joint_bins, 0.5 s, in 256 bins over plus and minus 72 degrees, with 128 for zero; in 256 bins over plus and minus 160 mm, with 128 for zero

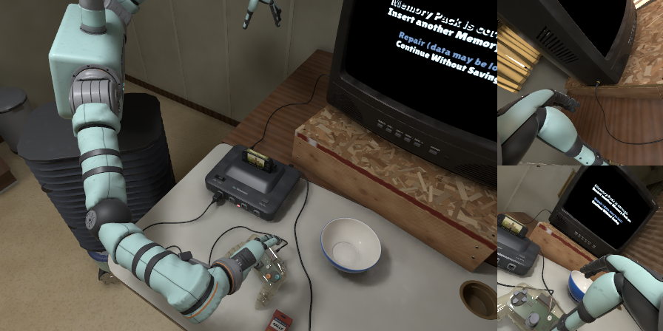R joints 9 65 48 58 142 -110 -24, 409 -642 151, 30 35 -88, 84 33 42, 81, tips 13 -10 103, 18 89 104, 3 90 105. L joints 136 40 -85 83 120 -99 105, 560 -28 373, 0 0 -100, -100 0 0, 81, tips 13 10 103, 18 -89 104, 3 -89 105. Torso joints 153. Camera 318 -981 806, 14 67 -73, 98 -21 0

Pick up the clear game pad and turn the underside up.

123 129 134 133 133 129 129 255 128 128 128 128 128 128 128 128 128 139 130 130 125 137 119 129 255 128 128 128 128 128 128 128 128 128 104
